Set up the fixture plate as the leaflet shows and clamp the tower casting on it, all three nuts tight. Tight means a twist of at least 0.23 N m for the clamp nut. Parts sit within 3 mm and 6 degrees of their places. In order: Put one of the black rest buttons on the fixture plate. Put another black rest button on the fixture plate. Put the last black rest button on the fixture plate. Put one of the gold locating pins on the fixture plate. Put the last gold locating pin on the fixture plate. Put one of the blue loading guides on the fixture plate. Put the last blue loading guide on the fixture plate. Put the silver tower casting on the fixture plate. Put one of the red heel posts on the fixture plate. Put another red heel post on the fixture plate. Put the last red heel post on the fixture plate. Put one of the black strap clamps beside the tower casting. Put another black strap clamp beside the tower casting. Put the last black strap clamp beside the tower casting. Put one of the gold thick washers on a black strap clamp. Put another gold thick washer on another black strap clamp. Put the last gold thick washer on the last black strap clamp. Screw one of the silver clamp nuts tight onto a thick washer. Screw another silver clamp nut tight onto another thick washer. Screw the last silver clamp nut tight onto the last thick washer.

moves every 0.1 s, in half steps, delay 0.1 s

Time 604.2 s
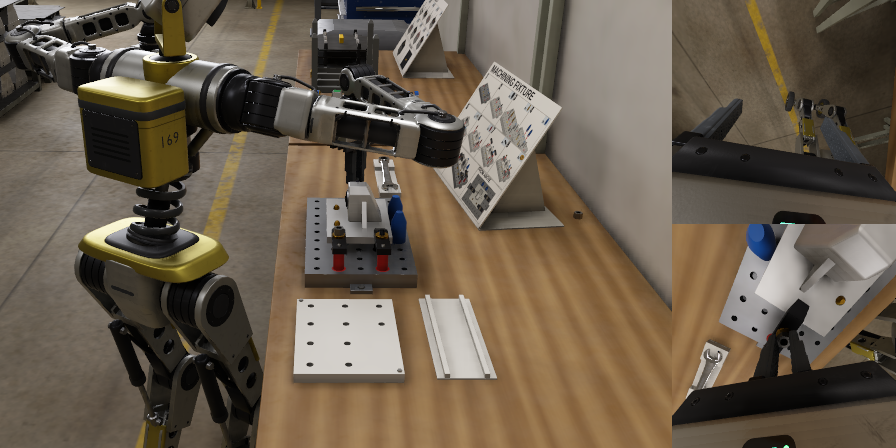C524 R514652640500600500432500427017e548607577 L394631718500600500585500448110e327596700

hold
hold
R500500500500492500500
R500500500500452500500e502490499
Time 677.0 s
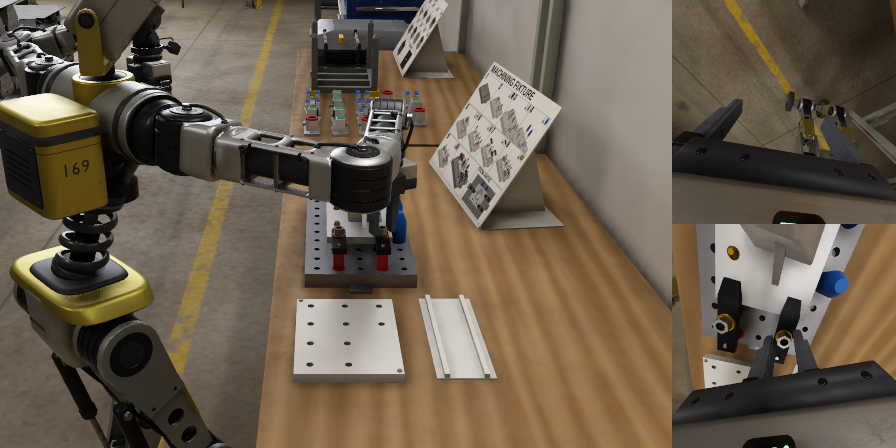C524 R526653580500600500580500559026e513600509 L398631685500600500570500429110e329596684

R500500500500382500500
R500500500500382500500e500494497
R500500500500382500500
R500500500502382499500
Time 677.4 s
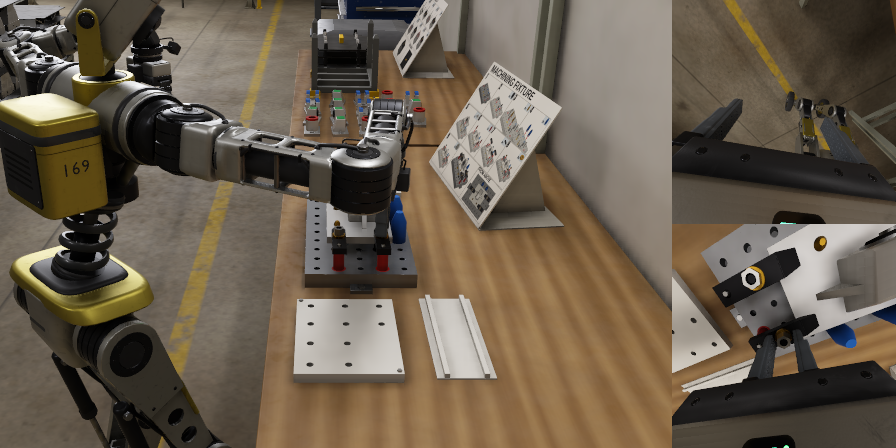C524 R526653580500600500505500600026e513600509 L398631685500600500570500429110e329596684

R500500500500390500500
R502500499500430500500
R500500500500474500474
hold
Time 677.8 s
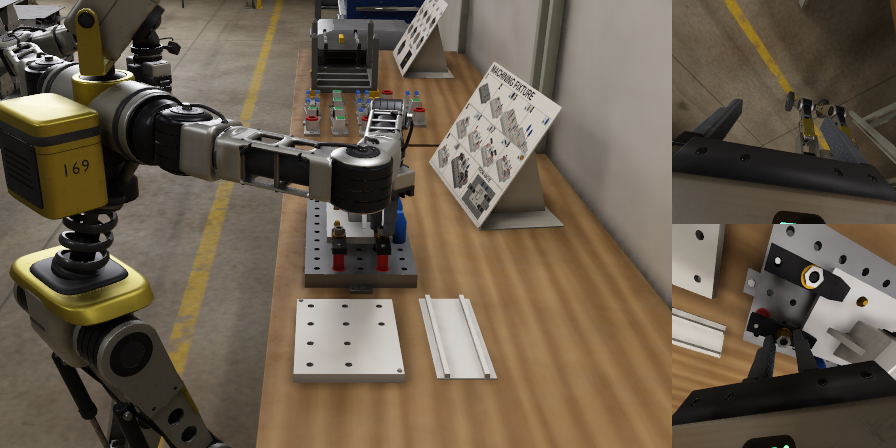C524 R526653580500600500437500578026e513600509 L398631685500600500570500429110e329596684

hold
hold
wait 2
R500500500500546500500
R500500500500592500500
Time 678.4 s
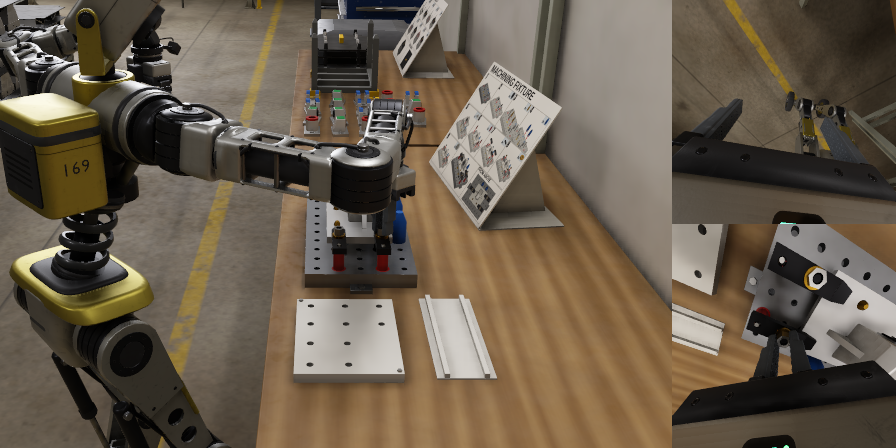C524 R526653580500600500436500577016e513600509 L398631685500600500570500429110e329596684

R500500500500612500500
R500500500500612500500e502492499
R500500500500612500500
R500500500500612500500
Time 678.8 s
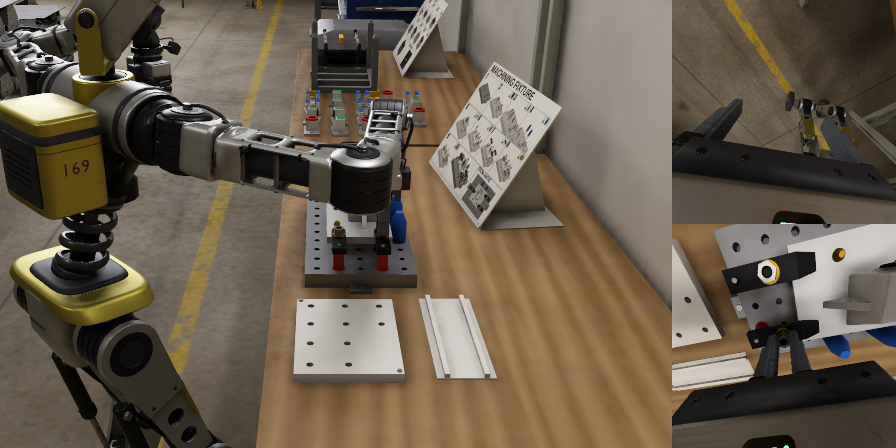C524 R526653580500600500505500600016e513600509 L398632685500600500570500429110e329596684

R500500500500612500500
R500500500500612500500
R500500500500612500500
R500500500500614500500
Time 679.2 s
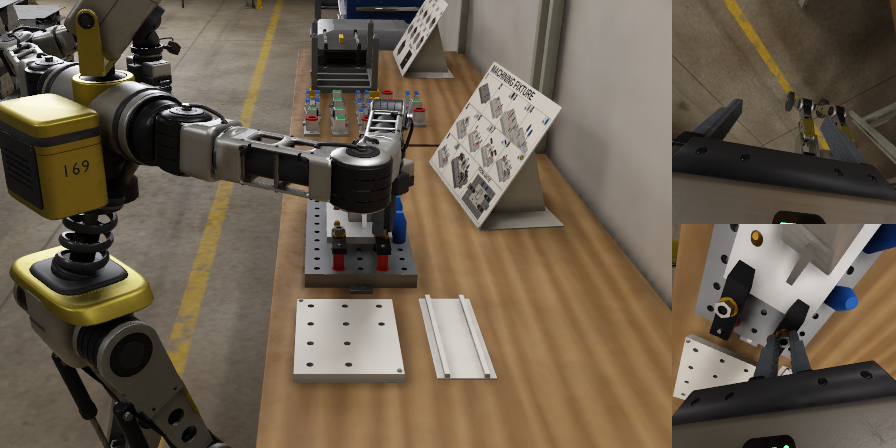C524 R526653580500600500577500564016e513600509 L398631685500600500570500429110e329597684

R500500500500614500500
R501500502500612500500
R501500502500612500500e503492503
R501500502500612500500
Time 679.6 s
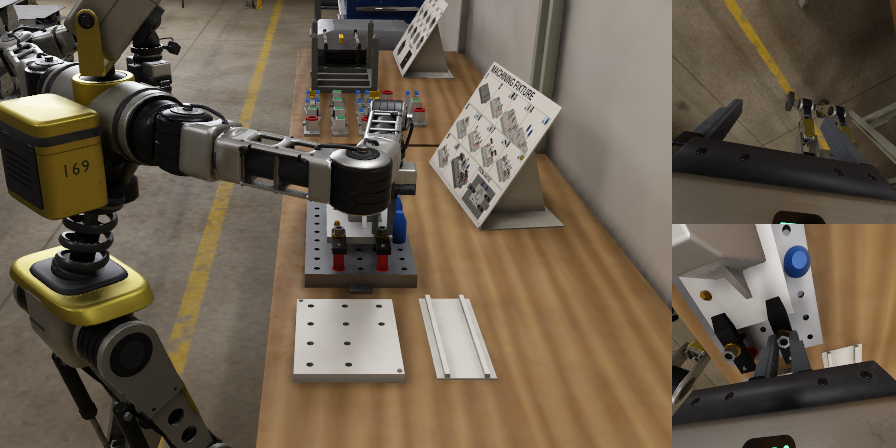C524 R526653580500600500599500486016e513601509 L398631685500600500570500429110e329597684

R501500502500612500500
R501500502500612500500
R501500502500614500500
R501500502500610500500
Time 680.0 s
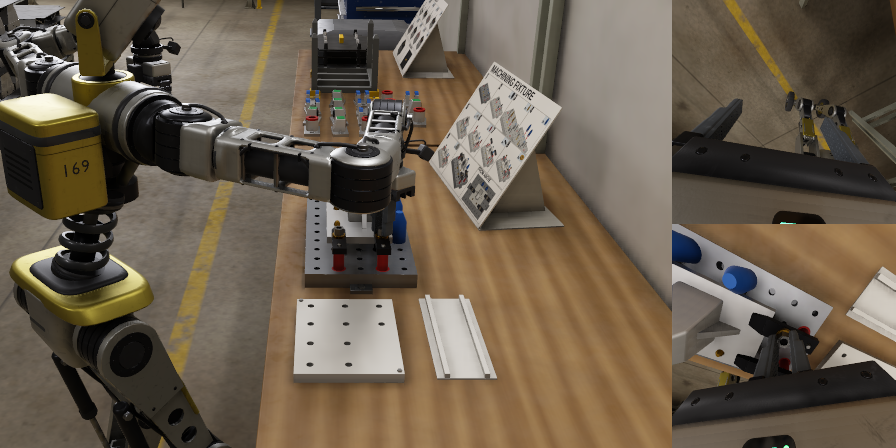C524 R526653580500600500557500418016e513600509 L398631685500600500570500429110e329596684

R501500502500592500500
R501500502500572500500
R503500500500554500500
R503500500500542500500
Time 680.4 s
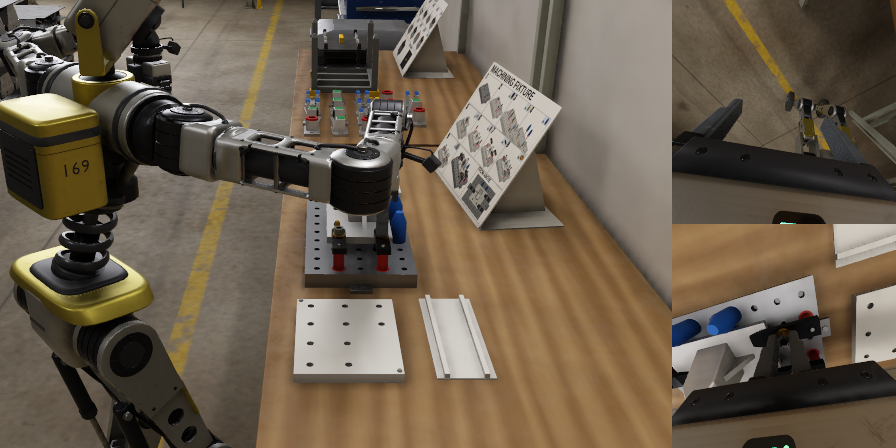C524 R526653580500600500492500400016e513601509 L398631685500600500570500429110e329596684

R503500500500534500500
R503500500500528500500
R503500500499522498500
R502500499499518498500
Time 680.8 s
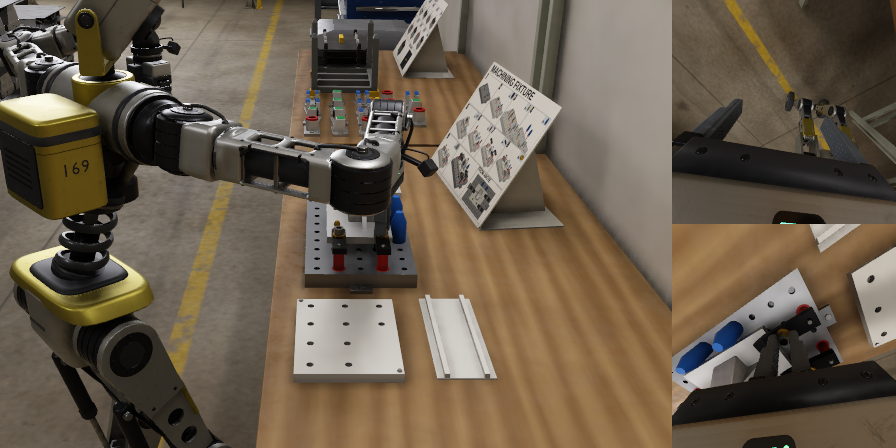C524 R526653580500600500468500405016e513601509 L398631685500600500570500429110e329596684

R502500499502512499500
hold
hold
R501500502500502500515
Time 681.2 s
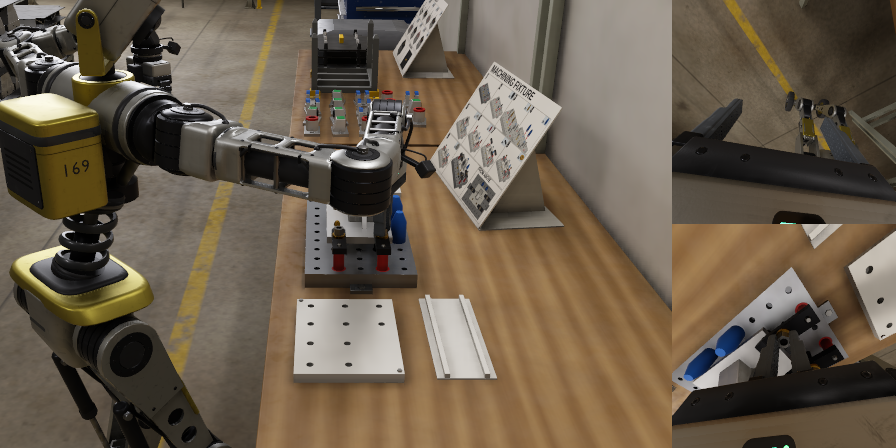C524 R526653580500600500461500408016e513601509 L398631685500600500570500429110e329596684

R501500502500502500511
R500500500
hold
hold
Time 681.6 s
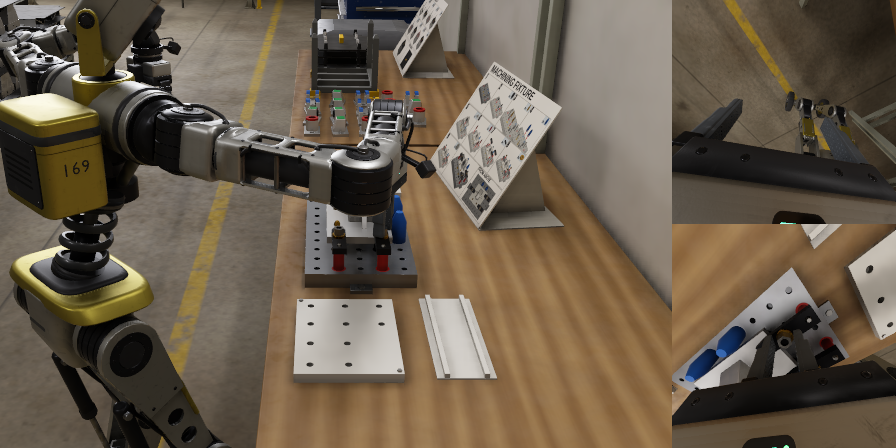C524 R526653580500600500460500408027e513601509 L398631685500600500570500429110e329596684

R500500500
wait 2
R500486500
R497470497500500500507
R488452482
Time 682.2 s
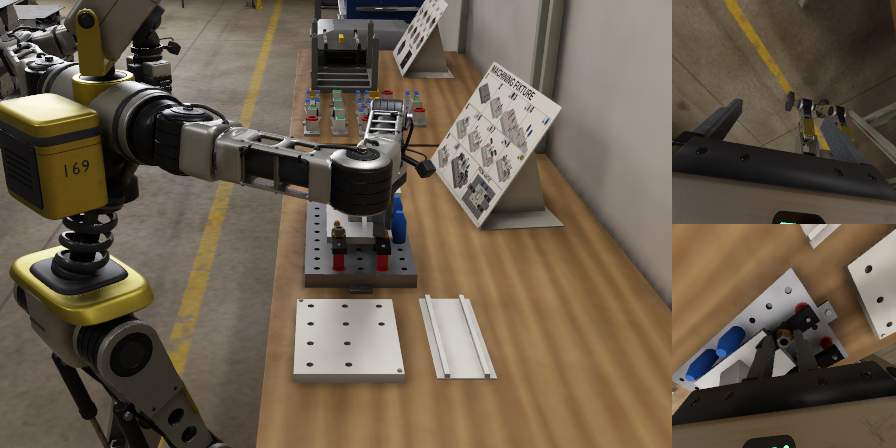C524 R526652580500600500460500408027e513601509 L398631685500600500570500429110e329596684

R478438464500500500512
R469434445
R463438438500500500514
R460442435
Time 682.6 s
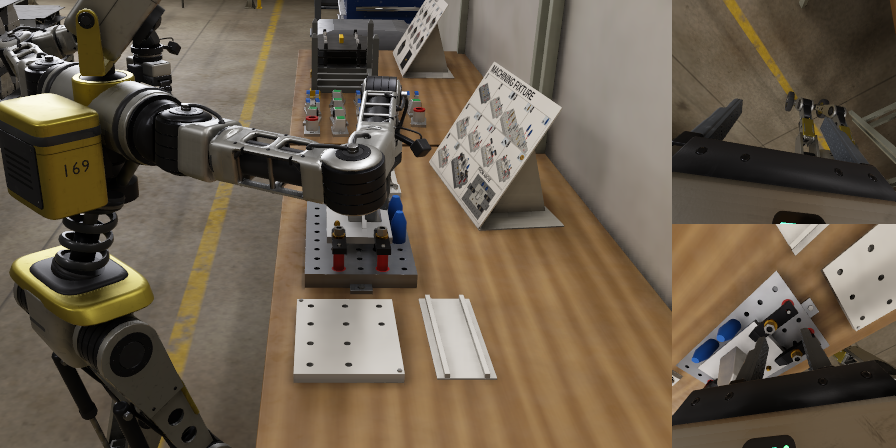C524 R522640573500600500460500408046e510598503 L398631685500600500570500429110e329596684

R463446438
R472460453
R483476470
R492490486
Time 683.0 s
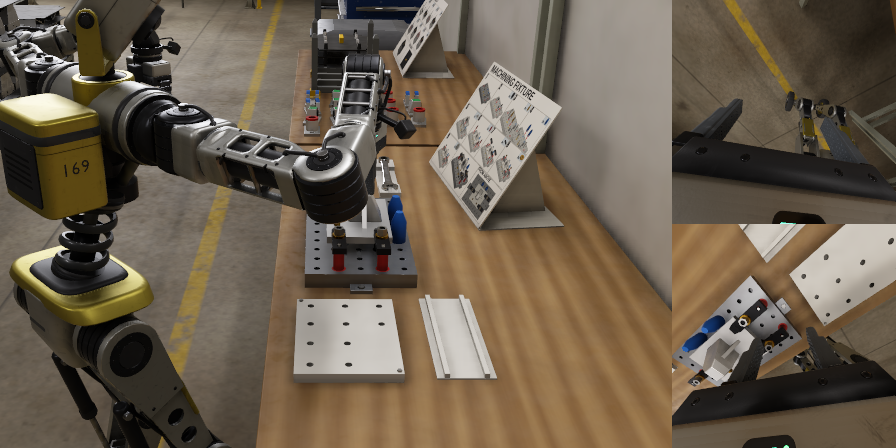C524 R514629560501600501460501408060e502596492 L398631685500600500570500429110e329596684

hold
R500500500
hold
hold
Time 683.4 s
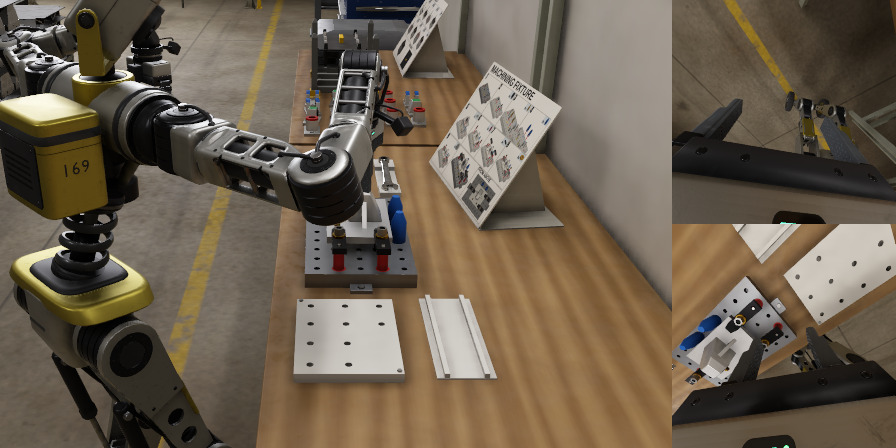C524 R513628559500600500460500408060e501596491 L398631685500600500570500429110e329596684

hold
hold
hold
hold
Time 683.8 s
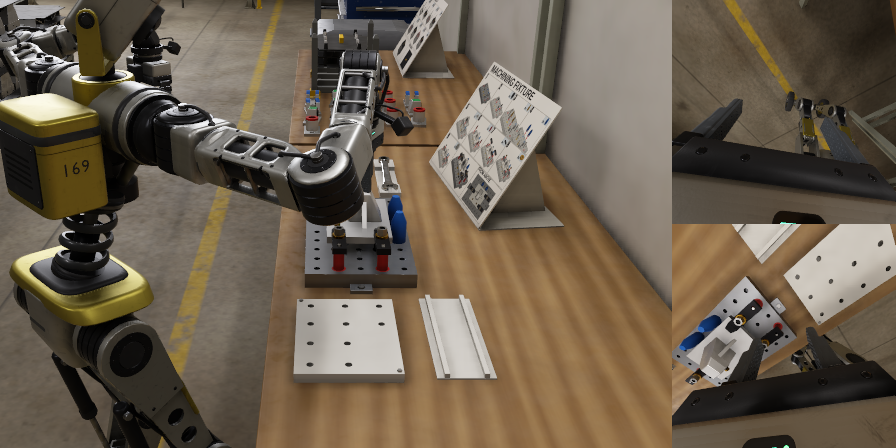C524 R513628559500600500460500408060e501596491 L398631685500600500570500429110e329596684

hold
hold
hold
hold
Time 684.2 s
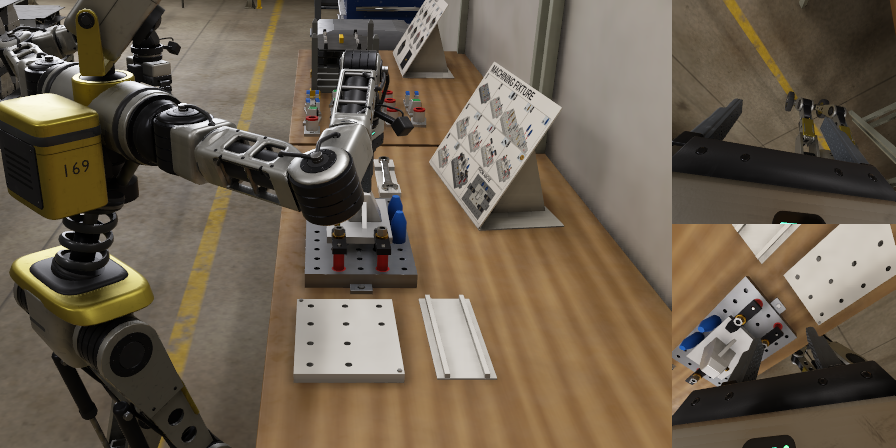C524 R513628559500600500460500408060e501596491 L398631685500600500570500429110e329596684

done
